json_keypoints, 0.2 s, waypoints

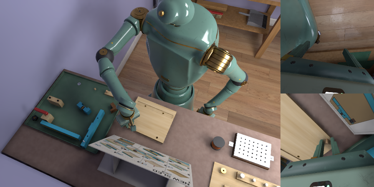R 534 42 857, 0 -1 -100, 96 -28 0, 23. L 21 302 416, 0 0 -100, 0 100 0, 110. Base. Camera 815 397 1871, -39 -36 -85, -65 76 -3
{"right": {"points": [533.9, 42.9, 976.6, 513.6, 48.0, 856.5, 554.6, 36.3, 856.7]}, "left": {"points": [21.6, 302.0, 535.8, 21.3, 367.0, 415.8, 21.4, 237.0, 415.8]}, "base": [0.0, 0.0, 0.000]}

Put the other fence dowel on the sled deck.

{"right": {"points": [533.3, 42.8, 979.9, 513.2, 48.0, 859.8, 554.2, 36.3, 860.0]}, "left": {"points": [21.5, 301.9, 536.0, 21.2, 367.0, 416.0, 21.3, 237.0, 415.9]}}
